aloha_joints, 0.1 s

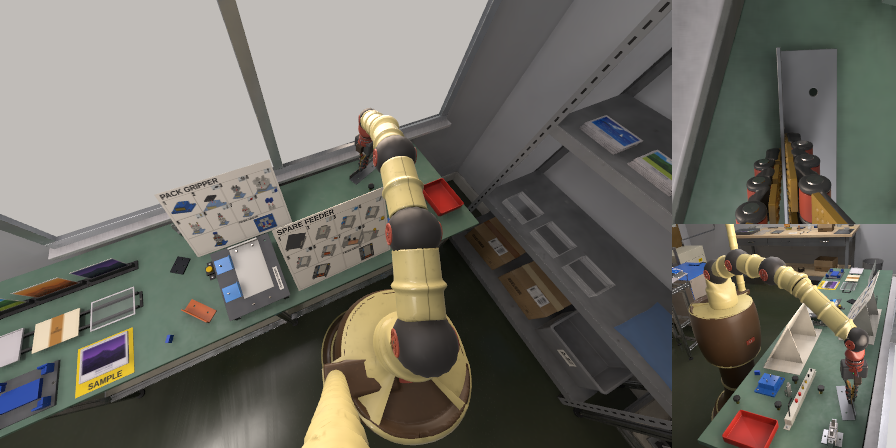R joints 4 69 11 40 0 59 -132, 848 -62 31, -1 0 -100, -80 -60 0, 2. Torso joints 263. Base. Camera 48 182 955, 47 -6 -88, -13 -99 0
[0.077, 1.212, 0.191, 0.701, 0.003, 1.038, -2.297, 0.02, 0.263, 0.000, 0.000, 0.000]

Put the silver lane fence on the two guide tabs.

[0.075, 1.172, 0.189, 0.721, 0.003, 1.058, -2.295, 0.00, 0.263, 0.000, 0.000, 0.000]
